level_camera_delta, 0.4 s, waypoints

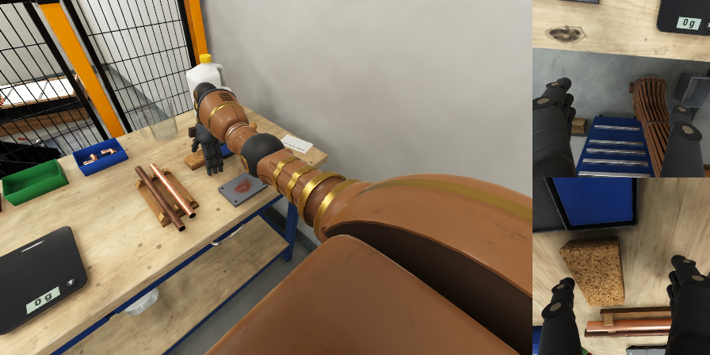R -227 546 653, -19 97 -13, 66 2 -76, 126, tips 0 -76 145, 23 74 147, 0 74 147, -23 74 147. L -532 359 -39, 0 100 0, 75 0 66, 126, tips 0 76 145, 23 -74 147, 0 -74 147, -23 -74 147. Camera 575, 0 70 71, 100 0 0

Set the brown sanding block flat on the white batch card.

R500503500500500500500t500500500i500500500m500500500r500500500 L500500500
